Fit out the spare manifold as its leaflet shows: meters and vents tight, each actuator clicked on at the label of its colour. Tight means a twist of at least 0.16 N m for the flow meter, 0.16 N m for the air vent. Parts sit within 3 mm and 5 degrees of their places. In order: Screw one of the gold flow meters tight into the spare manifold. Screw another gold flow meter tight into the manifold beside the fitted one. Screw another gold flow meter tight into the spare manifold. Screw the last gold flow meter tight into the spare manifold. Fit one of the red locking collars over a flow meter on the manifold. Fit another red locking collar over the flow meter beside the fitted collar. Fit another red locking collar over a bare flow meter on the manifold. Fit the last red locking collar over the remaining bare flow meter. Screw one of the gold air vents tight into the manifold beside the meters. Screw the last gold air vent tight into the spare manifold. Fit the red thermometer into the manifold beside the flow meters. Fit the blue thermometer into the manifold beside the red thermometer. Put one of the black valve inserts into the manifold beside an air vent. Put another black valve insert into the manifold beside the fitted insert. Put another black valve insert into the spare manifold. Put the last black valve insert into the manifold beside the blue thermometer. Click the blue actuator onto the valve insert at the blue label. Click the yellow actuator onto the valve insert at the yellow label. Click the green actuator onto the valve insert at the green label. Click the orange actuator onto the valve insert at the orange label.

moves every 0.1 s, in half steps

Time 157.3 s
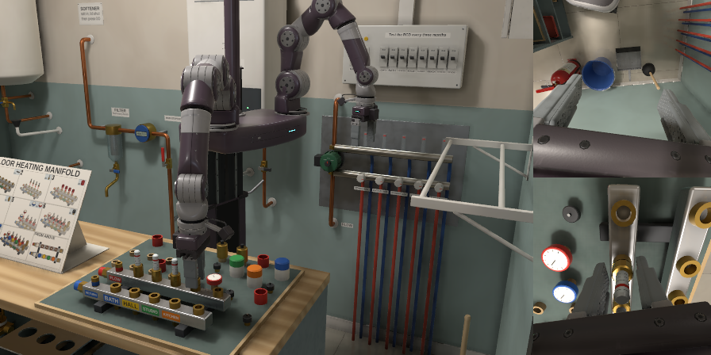C516 R464644513500600500488500401035e466532556 L591594673500600500565500576094e557478690

R499498502498388499500
R499496502498388499500
R499496504500388500500
R499498504502386501500
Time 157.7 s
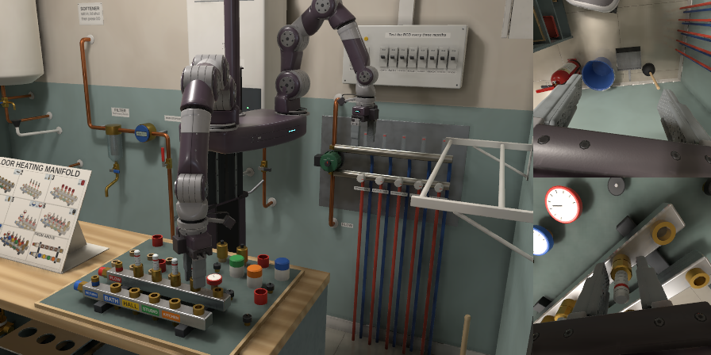C516 R464644513500600500564500423035e466532556 L591594673500600500565500576094e557478690

R499498502500388500500
R499498502500388500500
R499496502500388500500
R501496503500388500500
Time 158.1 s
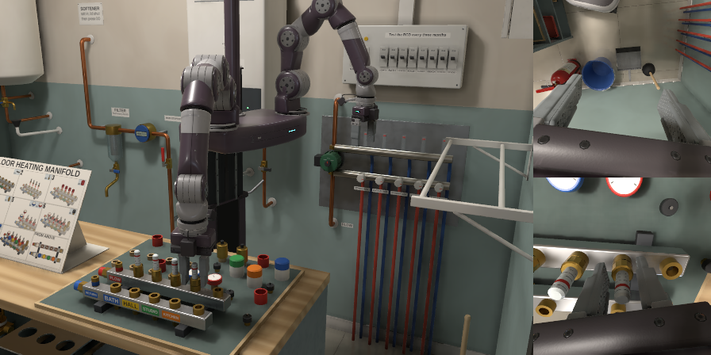C516 R464645513500600500600500493035e466532556 L591594673500600500565500576094e557478690

R501496503500388500500
R500498504500388500500
R499498504500388500500
R499498504500388500500
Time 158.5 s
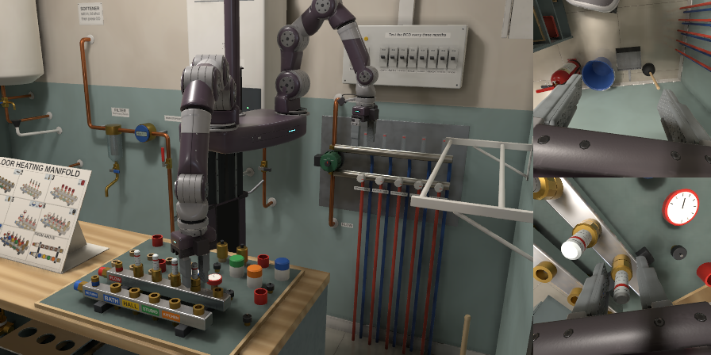C516 R464645513500600500574500568035e466532556 L591594673500600500565500576094e557478690

R499498502500388500500
R499498502500388500500
R499496502498388499500
R499496504498388499500
